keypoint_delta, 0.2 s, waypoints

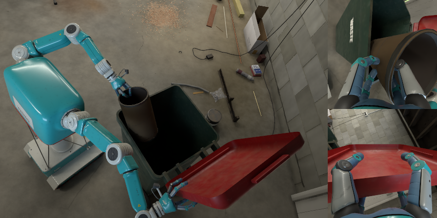R 275 1031 204, 84 -18 51, 40 -43 -81, 105, tips 0 -59 123, 59 0 123, 0 59 123, -59 0 123. L -7 1194 762, 69 61 -40, 72 -66 22, 23, tips 0 10 123, 17 0 122, 0 -26 125, -9 0 123. Camera 2111, 14 86 50, 99 -17 0

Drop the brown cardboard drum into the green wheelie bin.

R500500500501497497497501504t500501500i499500500m500500500r500500500 L499500501519480505485513493t500524499i522500500m500489497r474500498
